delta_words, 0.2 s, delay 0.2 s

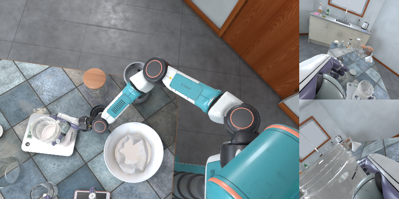R -305 1005 184, -76 21 -61, -62 0 78, 88, tips 15 -5 122, 20 102 119, 4 93 123, -12 94 119, -28 104 96. L -129 672 -39, -7 57 82, 98 -12 17, 93, tips 15 10 122, 21 -103 119, 4 -105 123, -13 -106 119, -28 -101 98. Camera 2013, 10 94 32, 99 -11 0

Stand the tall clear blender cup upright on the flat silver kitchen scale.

R right 0 tipaway 0 open 5t500487496i501509495m500516498r500513498l500508494 L right 0 tipaway 0
